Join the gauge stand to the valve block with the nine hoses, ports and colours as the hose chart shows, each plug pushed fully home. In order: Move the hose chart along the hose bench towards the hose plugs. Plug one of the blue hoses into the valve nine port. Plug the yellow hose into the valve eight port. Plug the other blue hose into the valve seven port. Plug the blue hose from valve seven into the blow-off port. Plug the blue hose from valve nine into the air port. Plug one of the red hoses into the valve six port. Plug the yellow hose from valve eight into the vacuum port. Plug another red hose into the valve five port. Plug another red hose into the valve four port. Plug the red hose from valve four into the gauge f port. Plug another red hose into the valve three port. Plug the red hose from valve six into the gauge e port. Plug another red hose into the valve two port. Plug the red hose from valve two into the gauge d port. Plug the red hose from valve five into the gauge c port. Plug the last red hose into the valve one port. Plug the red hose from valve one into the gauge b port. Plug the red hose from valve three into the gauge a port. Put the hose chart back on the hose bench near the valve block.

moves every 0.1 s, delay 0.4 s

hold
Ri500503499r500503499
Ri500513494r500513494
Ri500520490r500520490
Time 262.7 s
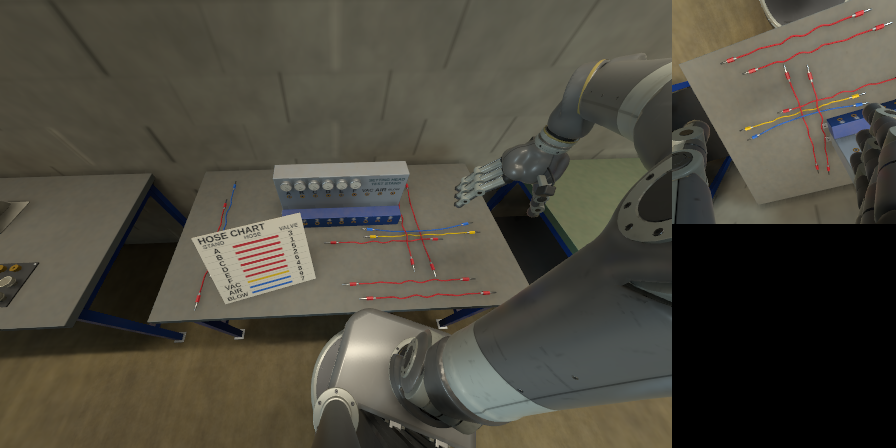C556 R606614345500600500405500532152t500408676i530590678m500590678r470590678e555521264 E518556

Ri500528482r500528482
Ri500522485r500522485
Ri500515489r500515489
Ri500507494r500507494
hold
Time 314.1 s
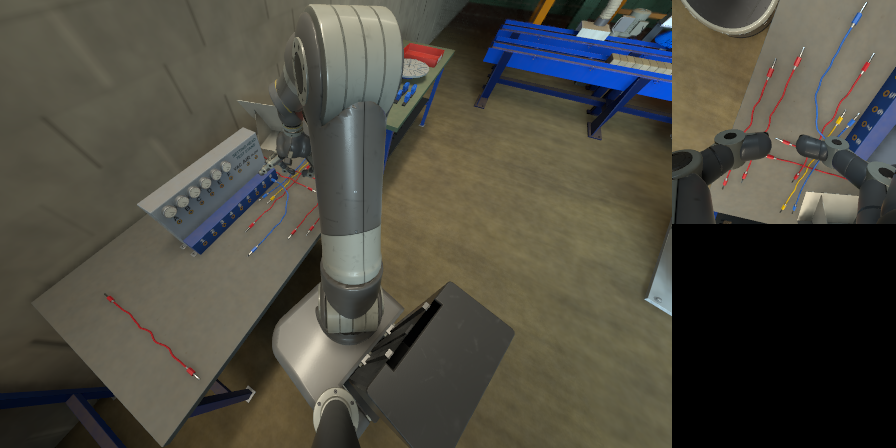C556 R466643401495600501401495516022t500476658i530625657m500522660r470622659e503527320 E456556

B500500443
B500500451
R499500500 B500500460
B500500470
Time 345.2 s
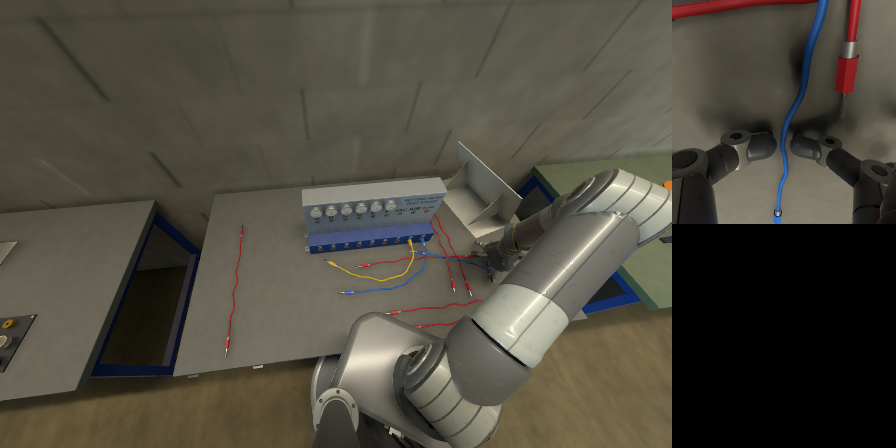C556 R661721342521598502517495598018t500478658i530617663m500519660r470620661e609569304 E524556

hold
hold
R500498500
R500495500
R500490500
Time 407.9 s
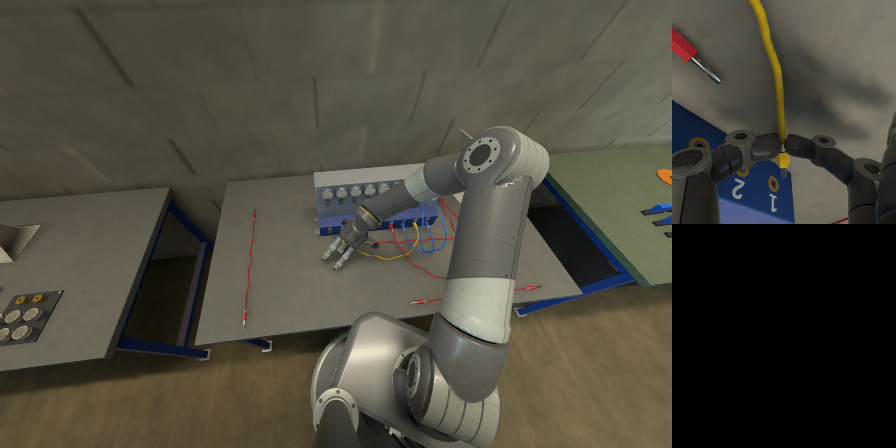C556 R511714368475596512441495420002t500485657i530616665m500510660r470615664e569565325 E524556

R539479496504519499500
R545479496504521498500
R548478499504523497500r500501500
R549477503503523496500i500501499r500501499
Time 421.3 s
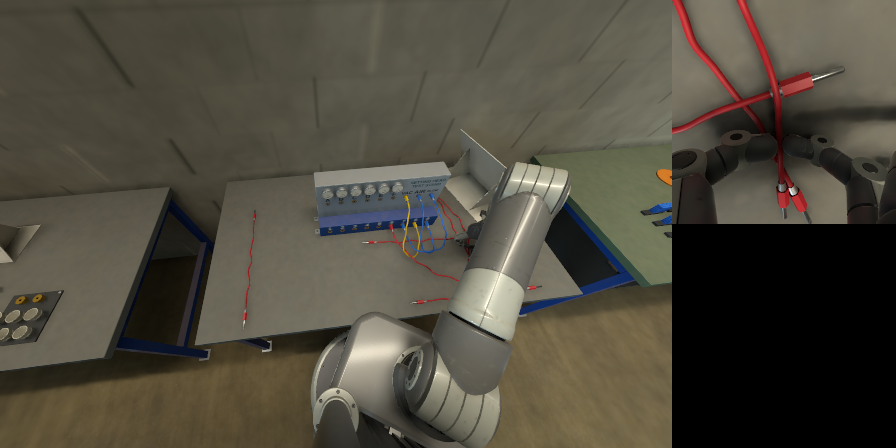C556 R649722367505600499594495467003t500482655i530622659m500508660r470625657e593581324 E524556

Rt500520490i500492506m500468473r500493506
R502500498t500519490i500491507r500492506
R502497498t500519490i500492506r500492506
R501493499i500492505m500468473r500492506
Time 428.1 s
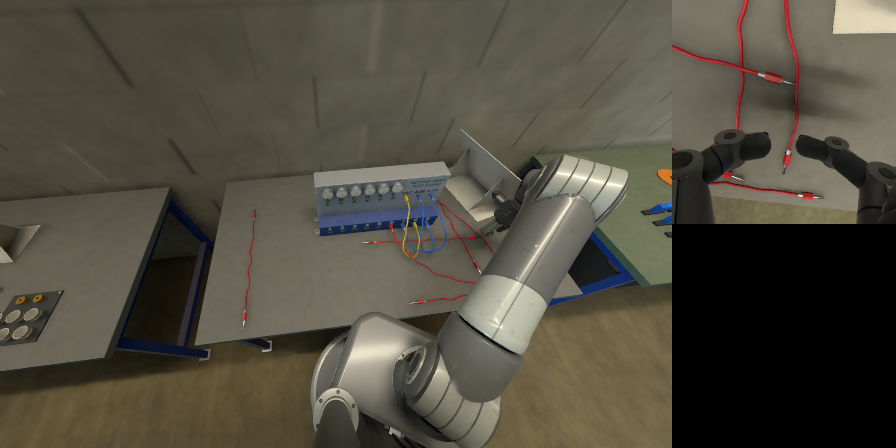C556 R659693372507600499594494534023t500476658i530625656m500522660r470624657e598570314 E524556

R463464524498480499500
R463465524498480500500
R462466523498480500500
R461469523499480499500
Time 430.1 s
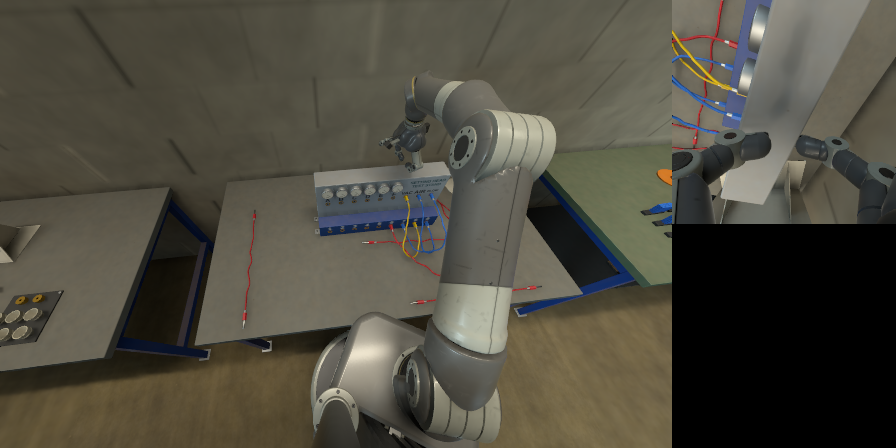C556 R563647421510599511455495589023t500476658i530625657m500522660r470625657e557552317 E524556

R469498509500485500500
R476498507500488500500
R484499505500492501500
R489499503500495501500
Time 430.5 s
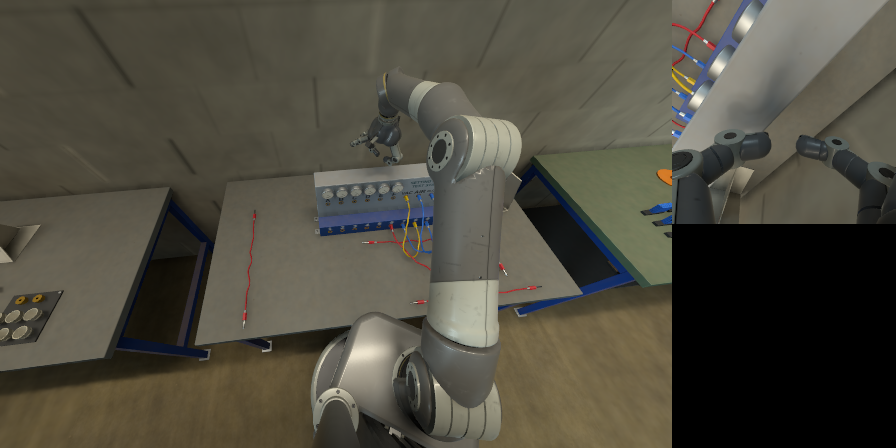C556 R542646427506599514427495569023t500476658i530625657m500522660r470625657e552556322 E524556

R494499502
hold
hold
hold
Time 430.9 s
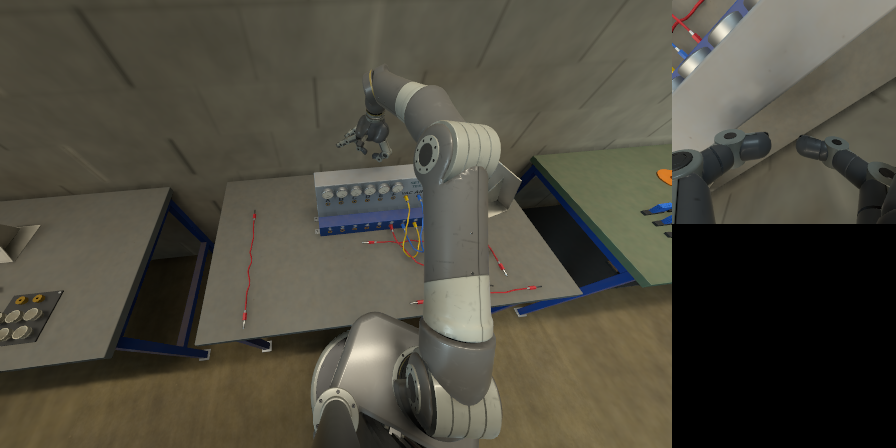C556 R533646430504599514417495556023t500476658i530625657m500522660r470625657e548560325 E524556

hold
B500500501
B500500508
B500500522
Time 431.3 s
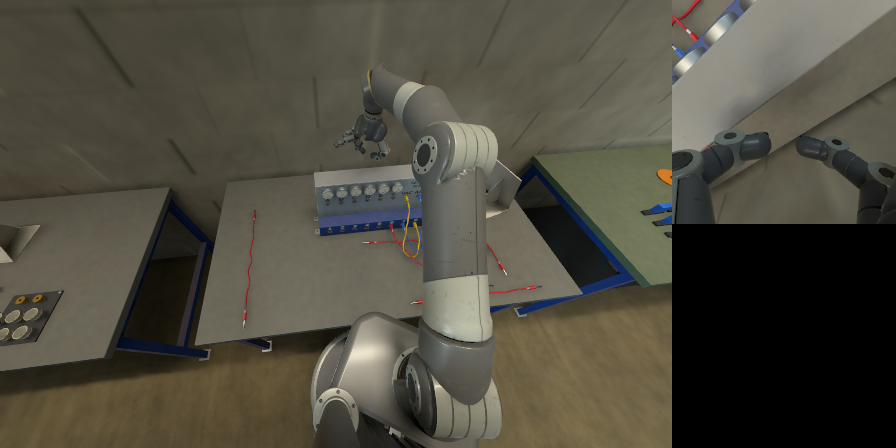C556 R531646430503599514417495555023t500476658i530625657m500522660r470625657e547561325 E524556

R498500499 B500500538
B500500551
R498499500 B500500561
R499499500 B500500567
B500500569
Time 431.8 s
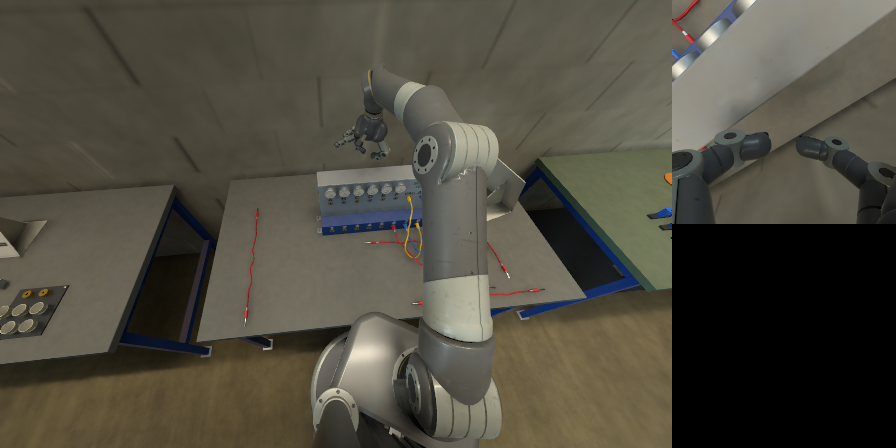C556 R532646431503599514417494555023t500476658i530625657m500522660r470625657e547561325 E524556

B500500567
B500500560
B500500551
B500500538
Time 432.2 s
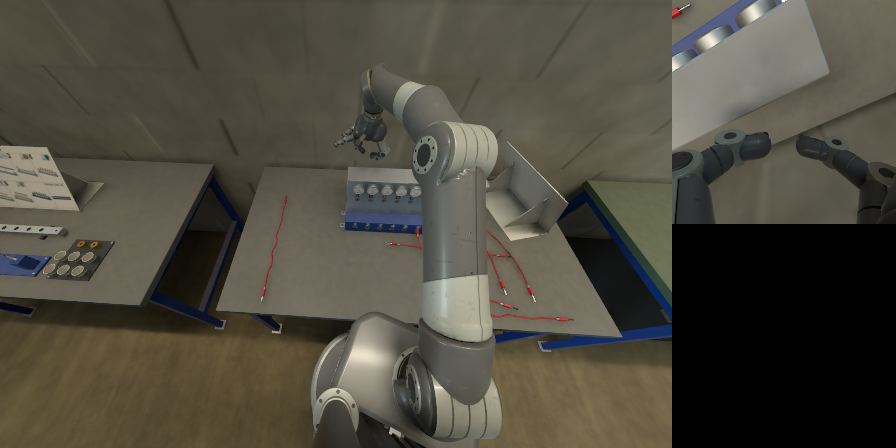C556 R531646430503599514417495555023t500476658i530625657m500522660r470625657e547561325 E524556

R502500500 B500500523
B501500510
R504500500 B508500514
R501500500 B520501529
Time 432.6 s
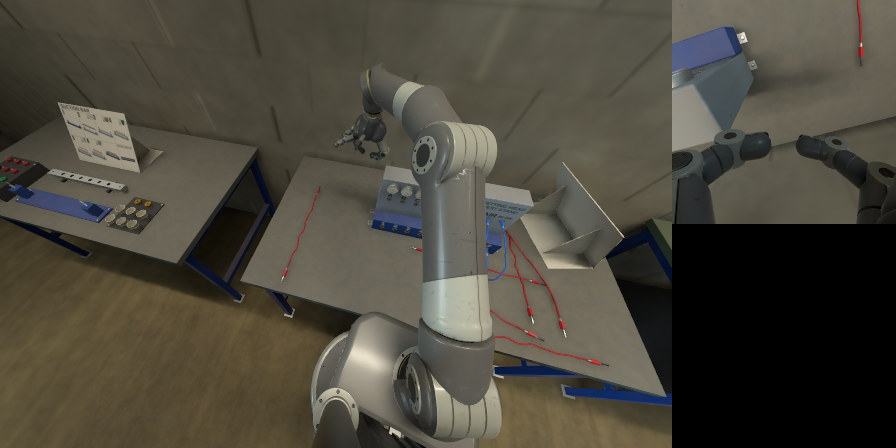C556 R531646430503599514417495555023t500476658i530625657m500522660r470625657e547561325 E524556

B531501546
R497502502 B537502554
B538502558
R499499499 B535502554
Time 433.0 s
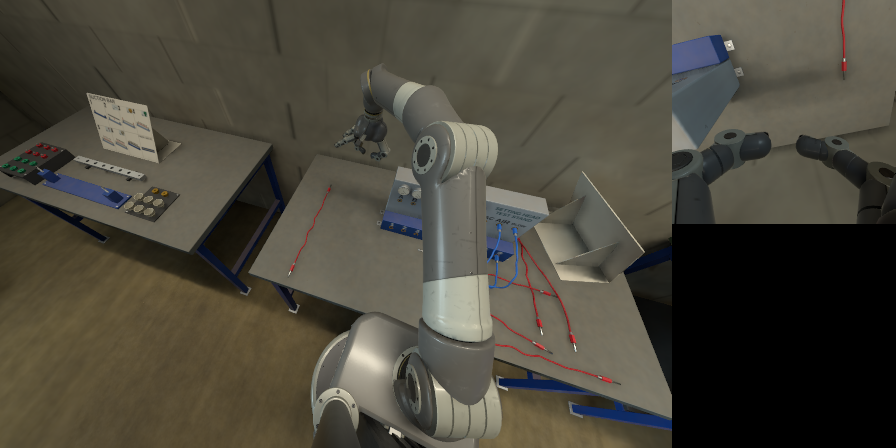C556 R532645431503599514417495555023t500476658i530625657m500522660r470625657e547561326 E524556

B528501543
B518501527
R502499499
R503498498
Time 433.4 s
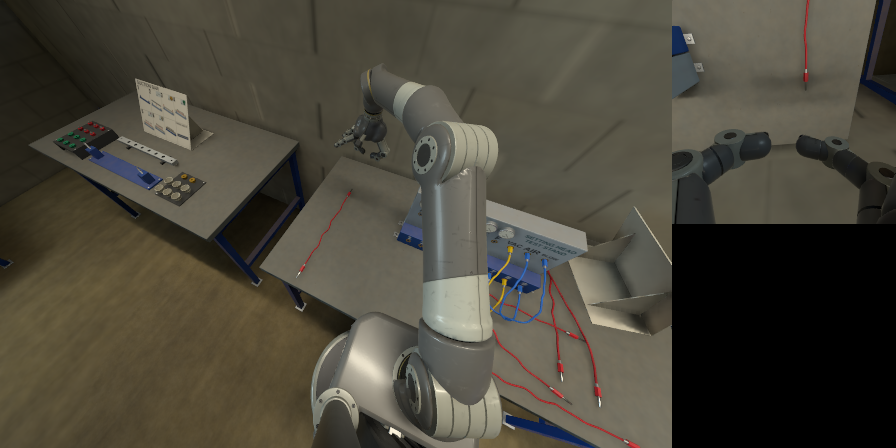C557 R531646430503599514417495555023t500476658i530625657m500522660r470625657e547561325 E524556

hold
hold
hold
hold
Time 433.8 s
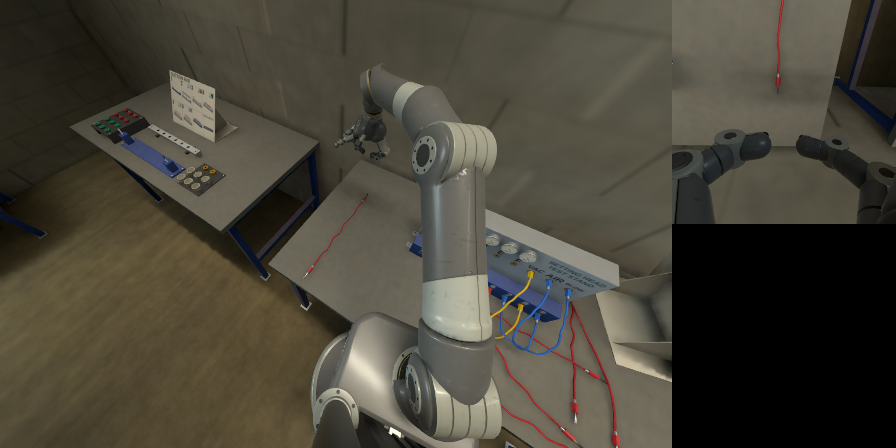C557 R531646430503599514417495555023t500476658i530625657m500522660r470625657e547561324 E524556

hold
R500500500
hold
hold
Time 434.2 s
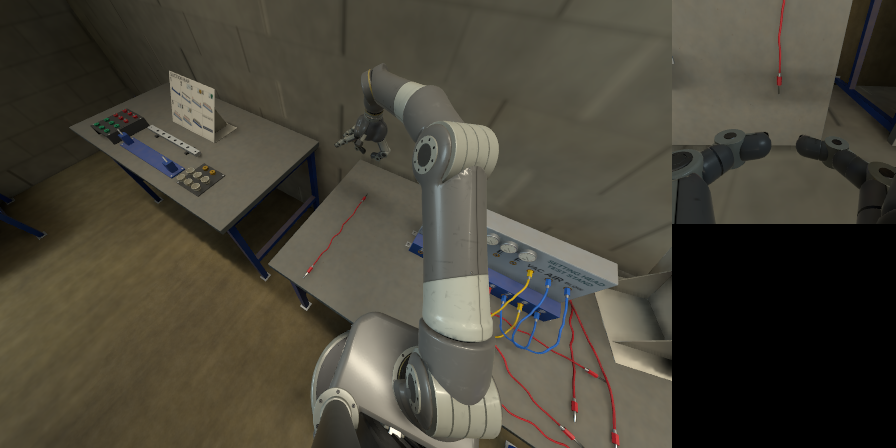C557 R532646430503599514417495555023t500476658i530625657m500522660r470625657e547561325 E524556

E496500
E477500
E447500
E413500
E387500
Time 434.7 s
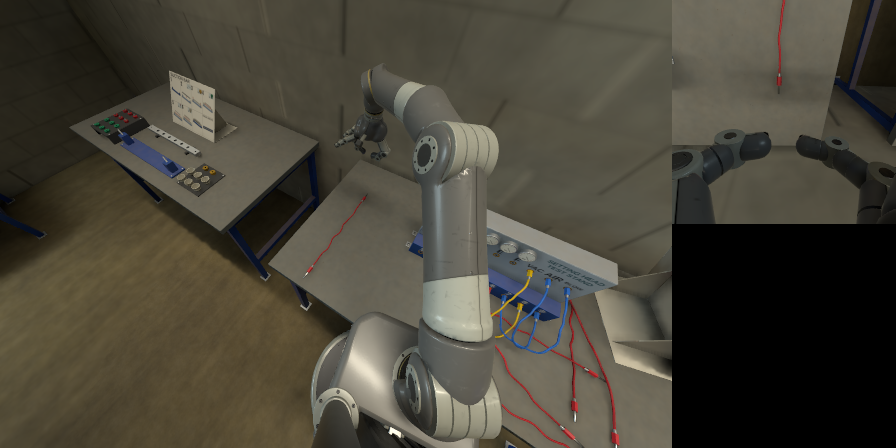C556 R531646430503599514417495555023t500476658i530625657m500522660r470625657e547561325 E524556

E375500
E379500
E400500
E434500
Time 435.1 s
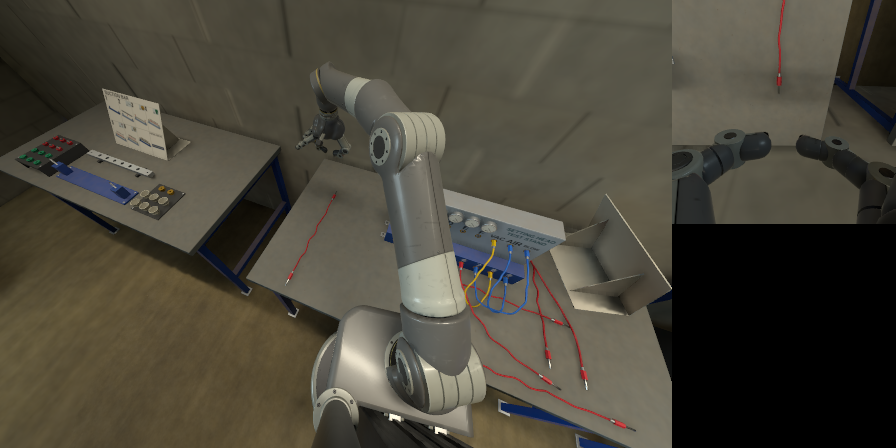C556 R482646432500599515406495533023t500476658i530625657m500522660r470625657e523561334 E509556

hold
hold
hold
hold
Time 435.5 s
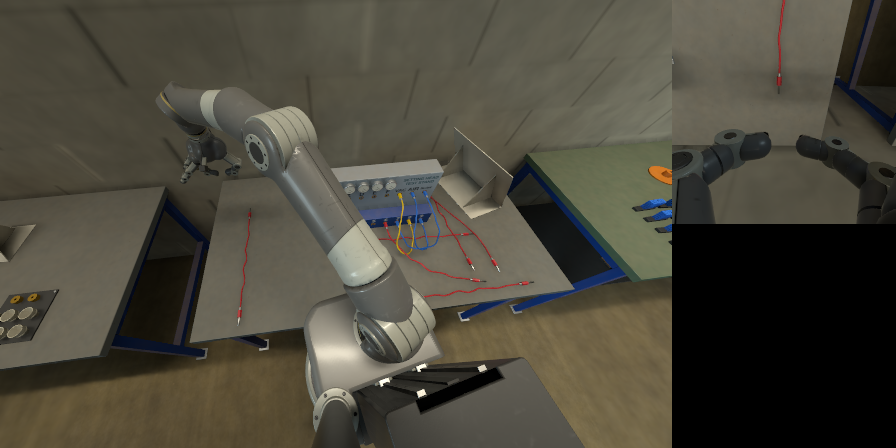C556 R389646399493599513402495483023t500476658i530625657m500522660r470625657e472561333 E481556

hold
hold
R500509500
R500520500
R501531501
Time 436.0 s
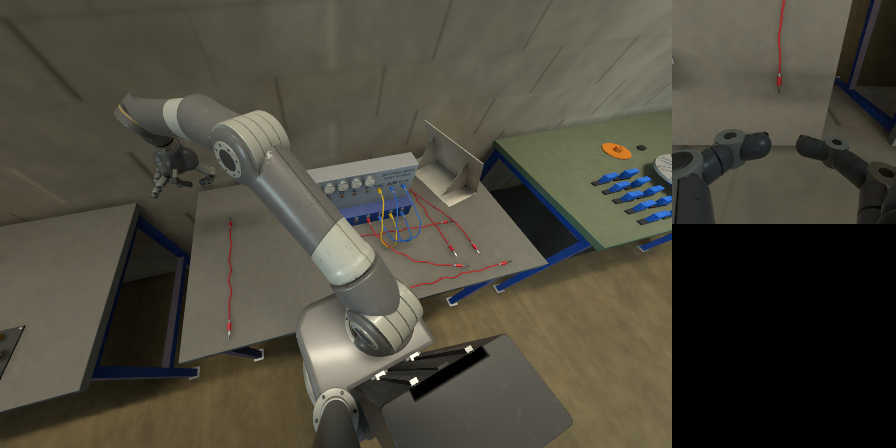C556 R377646390492599512403495476023t500476658i530625657m500522660r470625657e465561330 E476556

R500539501
R500549501
R501558500
R500561501
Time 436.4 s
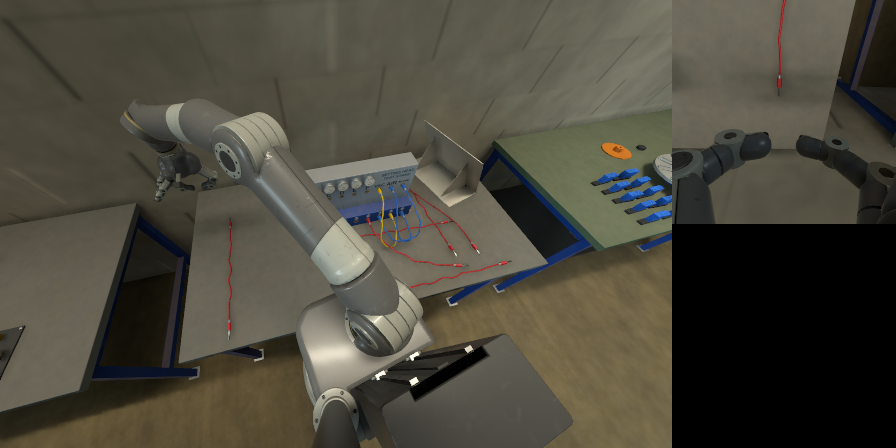C556 R376652390492599512403495476023t500476658i530625657m500522660r470625657e464562331 E476556

R500559501
R500553501
R500547500
R500537500
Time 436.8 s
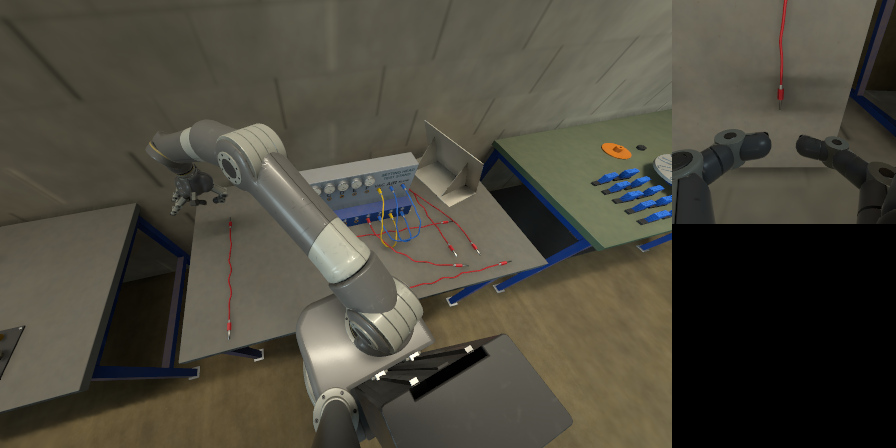C556 R377675391492599512403495476023t500476658i530625657m500522660r470625657e462569334 E476556

R501529501
R501520501
R501513500
R500507500
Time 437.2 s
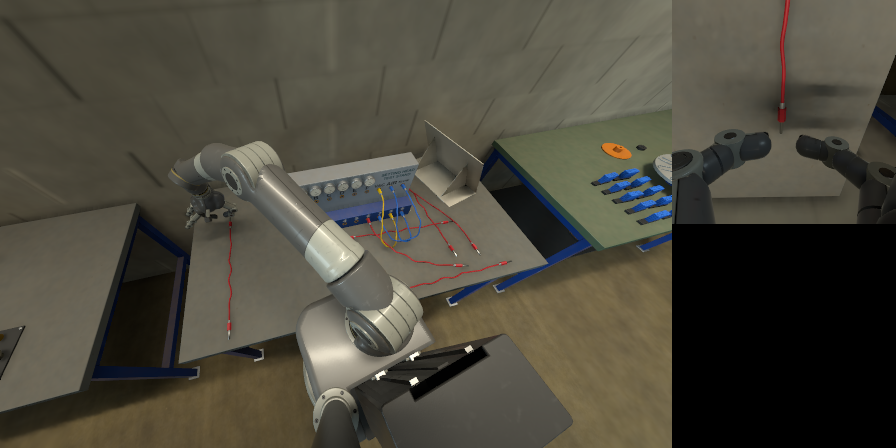C556 R377697391492599511403495476023t500476658i530625657m500522660r470625657e457581338 E476556

R500502500
hold
hold
R500505501t500504500m500497500
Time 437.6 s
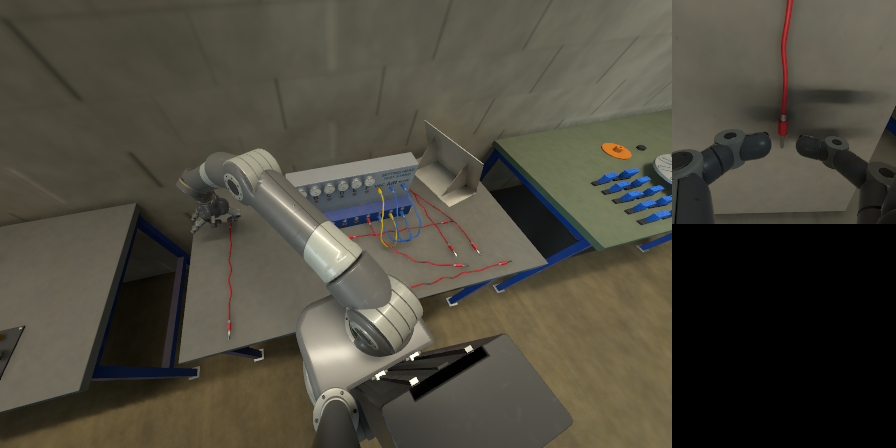C556 R377706391492599512403495476023t500476658i530625657m500522660r470625657e456587339 E476556

R499512502t500504499i500498502m500494498r500498502
R499518502501500500500t500503500i500499500m500497500r500500501
R499521503t500504498i500497502m500493497r500497502
R498522502t500501500i500501499m500501501r500501499
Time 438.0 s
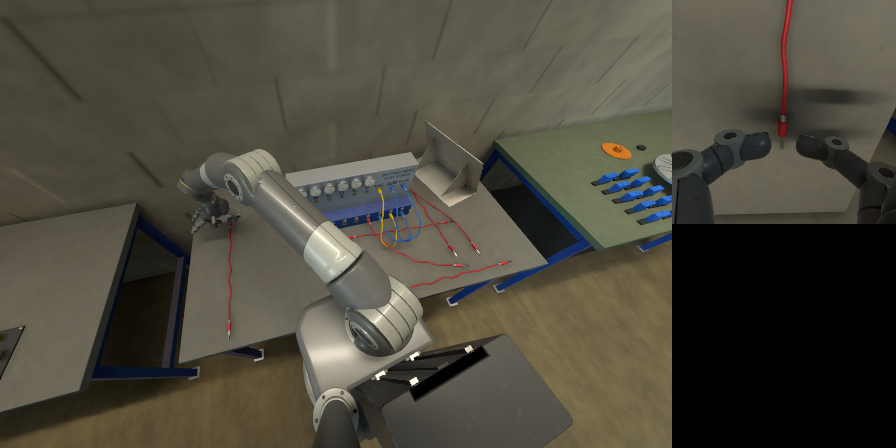C556 R377706391492599512403495476023t500476658i530625657m500522660r470625657e455587340 E476556

R498521502t500503499i500499501m500495498r500498502
R498518502t500499501i500502499m500503502r500502498
R499514502
R500510501
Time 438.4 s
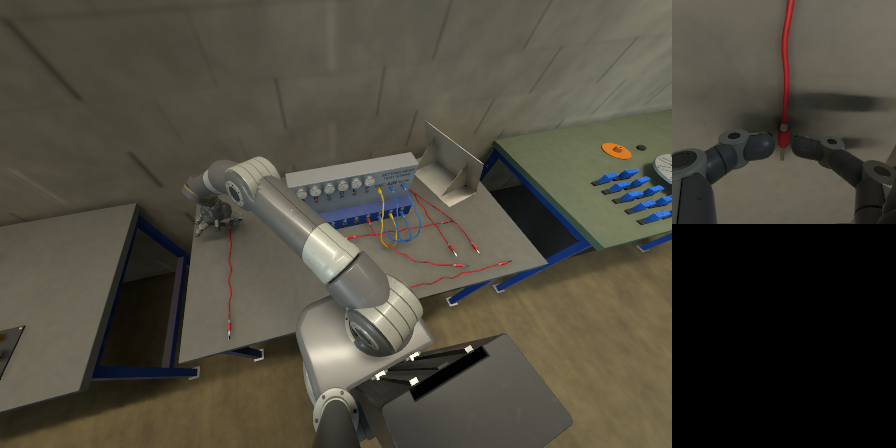C556 R376714392492599513403495476013t500480657i530623658m500516658r470623658e454592340 E476556

R499506501
R499504500
R500502500
hold
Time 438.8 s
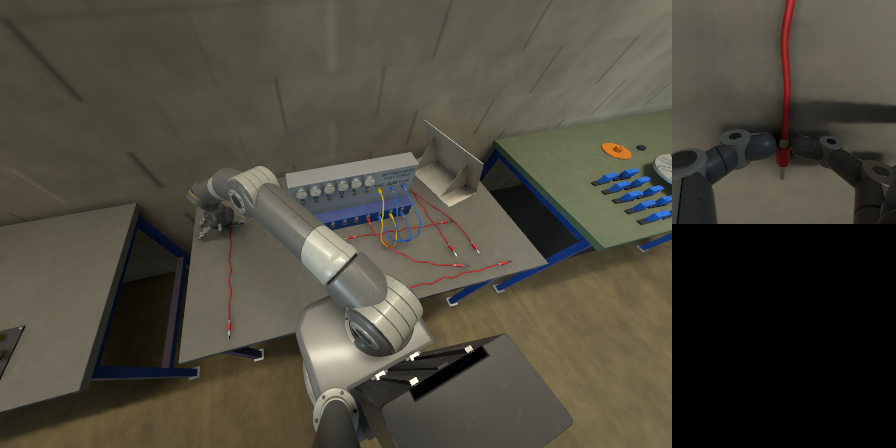C556 R376722393492599513403495476014t500480658i530625657m500517660r470624657e452600341 E476556

Rt500504501m500496500
Rt500505501m500495500
hold
Rt500503501m500495500
Rt500503501m500495500
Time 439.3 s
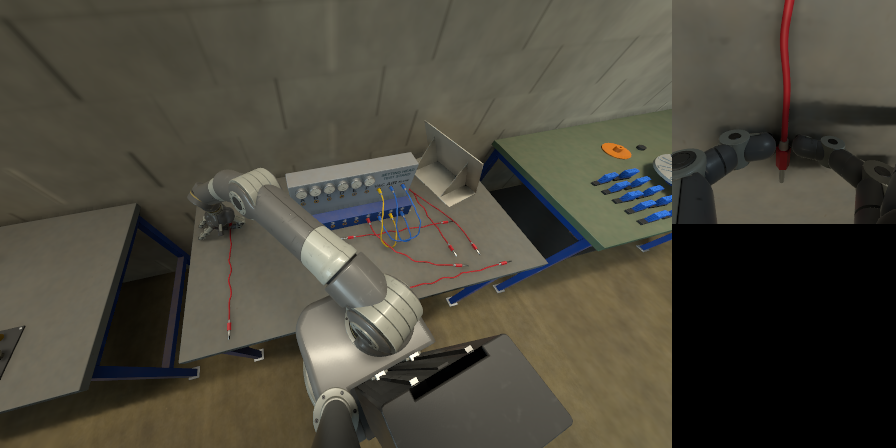C556 R375723394492599513403495476015t500480657i530625657m500518660r470624657e452601341 E476556

Rm500499500
R500501499t500501499i500499501m500496497r500499501
R500499499t500503498i500497502m500493496r500498502
R500496499i500496503
R500490500i500496503m500492496r500497503
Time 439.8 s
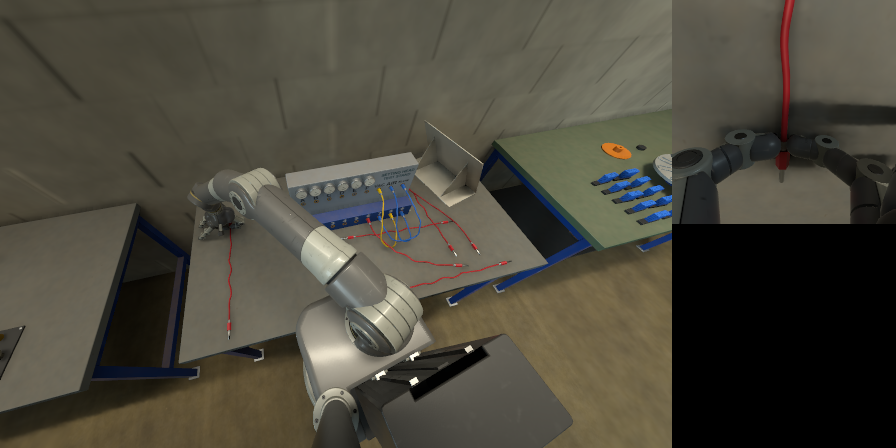C556 R375722394492599513403495476004t500485658i530625657m500512661r470624657e452601341 E476556

R501487500t500504498i500493505m500492496r500495504
R500486500i500493505m500491495r500494505
R500486500t500505497i500493505m500490495r500493506
R500489500t500506497i500494504r500493505
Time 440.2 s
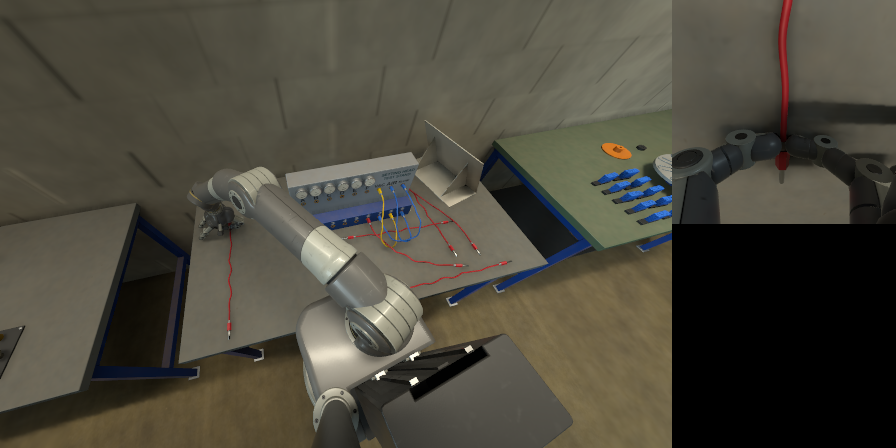C556 R375721393492599513403495476003t500485658i530621660m500512660r470623658e452600341 E476556

R500492500i500495504m500489494r500492506
Rt500507496i500495504m500489494r500492505
R500499500t500508496i500494504m500488494r500492505
Ri500492505m500487493r500493504
